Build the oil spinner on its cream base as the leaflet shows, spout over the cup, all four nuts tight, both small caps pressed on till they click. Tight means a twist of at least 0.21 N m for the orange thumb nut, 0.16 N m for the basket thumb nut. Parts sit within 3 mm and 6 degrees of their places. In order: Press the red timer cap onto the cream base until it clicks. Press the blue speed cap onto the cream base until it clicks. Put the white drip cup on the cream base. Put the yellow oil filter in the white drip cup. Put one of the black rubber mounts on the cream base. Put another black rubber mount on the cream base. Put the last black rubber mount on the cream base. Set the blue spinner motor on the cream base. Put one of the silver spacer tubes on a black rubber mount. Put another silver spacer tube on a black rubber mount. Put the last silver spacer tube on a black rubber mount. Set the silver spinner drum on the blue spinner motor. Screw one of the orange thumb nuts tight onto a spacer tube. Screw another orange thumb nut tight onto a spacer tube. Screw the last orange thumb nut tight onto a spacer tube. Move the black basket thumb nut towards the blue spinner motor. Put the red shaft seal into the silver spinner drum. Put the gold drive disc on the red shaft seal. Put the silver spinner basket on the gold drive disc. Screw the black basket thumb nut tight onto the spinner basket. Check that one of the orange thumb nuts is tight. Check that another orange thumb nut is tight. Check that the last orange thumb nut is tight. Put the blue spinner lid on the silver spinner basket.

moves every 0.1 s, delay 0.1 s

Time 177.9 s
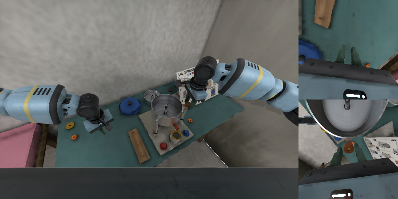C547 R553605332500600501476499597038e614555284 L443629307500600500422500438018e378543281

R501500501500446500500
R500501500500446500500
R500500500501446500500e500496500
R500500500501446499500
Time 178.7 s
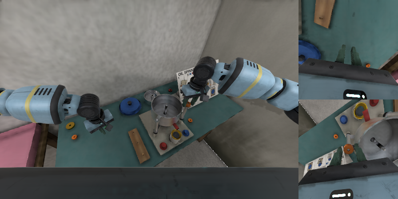C547 R553606332499600501405500469038e614553284 L443630307500600499422499438018e378543281

R500499500500446499500
R500500500501446499500
R500500500500446500500e501497500
R500500500500446500500
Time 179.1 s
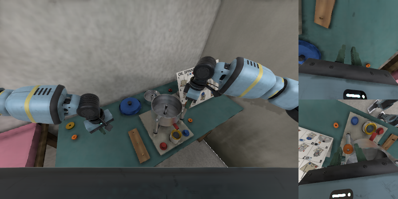C547 R553606332499600501459501409038e614552284 L443629307500600500422500438018e378543281

R500500501501446499500
R500500500501446499500
R500500500500446500500e500496500
R500500500500446500500
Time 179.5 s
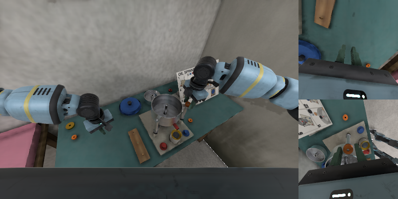C547 R553605332500600501539501408038e614552284 L443629307500600500422500438018e378543281

R500499500501446500500
R500501499500446499500
R500500500500447499500e500497501
R500500500500446500500
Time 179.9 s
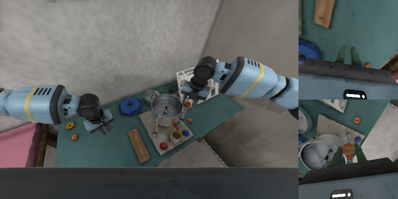C547 R553606332500600501594500466038e614551284 L443629307500600499422499438018e378543281

R500499500500446500500
R500499500501446500500e500497499
R500500500501454500462
R500500500500492500500
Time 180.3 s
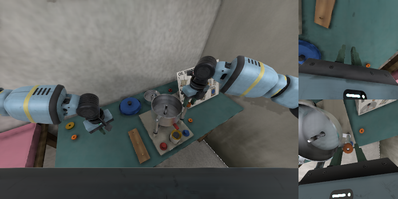C547 R553605332500600501589500545038e614550284 L443629307500600500422500438018e378543281

R500502500499532500500
R500502500499551500500
R501502500500555501500e501500500
R501502500500555501500
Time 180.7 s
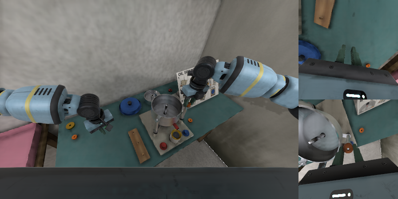C547 R553605332500600501598500521028e614551285 L443629307500600499422499438018e378543281

R501502500499555501500
R501502500499556501500
R501502500499556500500e500500500
R502502500499556500500
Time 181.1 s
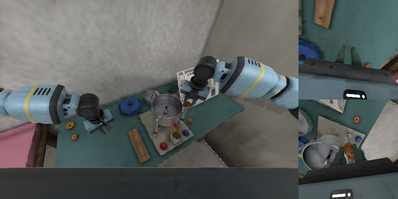C547 R553605332499600501582501443028e614551284 L443629307500600500422500438018e378543281

R502502500500556500500
R502502500500555500500
R503502500500555501500e501501499
R503502499499556501500
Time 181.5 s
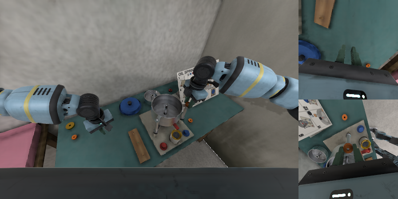C547 R553605332500600501514501401028e614552284 L443629307500600499422500438018e378543281

R502502499499556500500
R501502499499556500500e500501500
R501502499499556500500
R502502499499555500500
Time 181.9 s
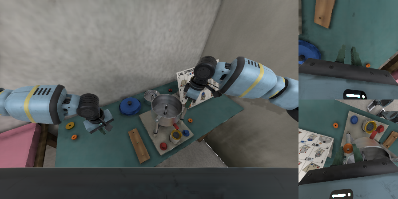C547 R553605332499600501437500422027e614552284 L443629307500600499422499438018e378543281

R502502499499555501500
R502502499499556501500e501501499
R501502499499556501500
R501502499499555501500
